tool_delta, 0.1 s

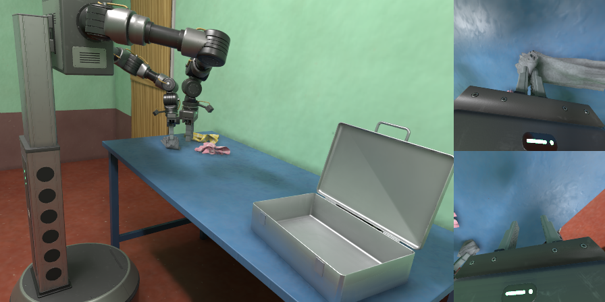R -130 378 1410, 0 100 0, -9 0 -100, 46. L -257 485 1768, 11 90 -42, -16 44 88, 7. Base. Camera 541, 2 29 96, 100 -8 0

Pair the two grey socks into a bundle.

R500500500 L501507501504498495501 B500500500
